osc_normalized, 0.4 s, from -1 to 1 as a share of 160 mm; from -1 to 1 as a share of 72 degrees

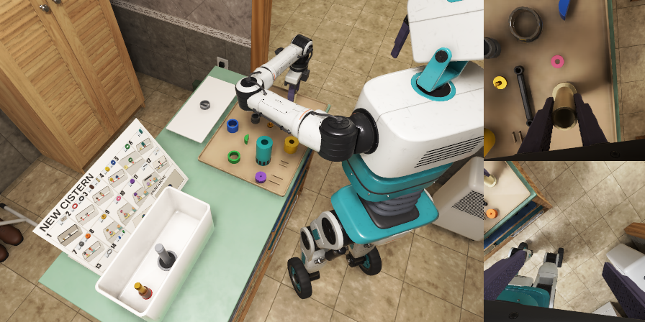R 336 -191 1179, 0 0 -100, 0 -100 0, 128. L 501 128 888, 0 0 -100, 72 -70 0, 32. Base. Camera -344 604 1849, 53 -16 -83, -30 -96 0

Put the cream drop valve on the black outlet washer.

[0.000, 0.000, 0.000, 0.000, 0.000, 0.000, -1.00, -0.199, 0.250, 0.291, 0.000, 0.000, 0.000, 0.99, 0.000, 0.000, 0.000]
